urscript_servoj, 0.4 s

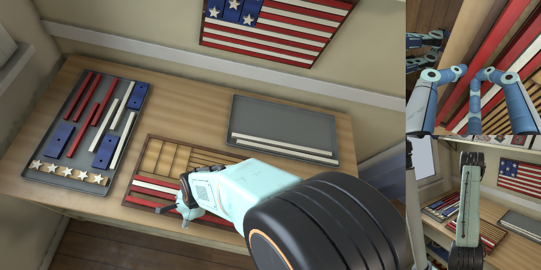R joints -33 35 121 5 22 33, 326 241 874, -7 4 -100, 99 -7 -7, 10, tips 0 -19 146, 6 8 142, -6 8 142. Torso joints 320. Base. Camera 194 256 1647, 47 -3 -88, 13 -99 10
servoj([-0.5788, 0.6181, 2.1097, 0.0873, 0.3912, 0.5714])
rq_move(237)
set_thumb([0.000, -0.019, 0.146])
set_index([0.006, 0.008, 0.142])
set_middle([-0.006, 0.008, 0.142])
set_torso([0.320])
set_base([0.000, 0.000, 0.0000])

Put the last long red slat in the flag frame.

servoj([-0.5815, 0.6247, 2.1037, 0.0738, 0.4018, 0.5875])
rq_move(255)
set_thumb([0.000, -0.008, 0.141])
set_index([0.003, 0.002, 0.139])
set_middle([-0.001, 0.001, 0.139])
set_base([0.000, 0.000, -0.0002])
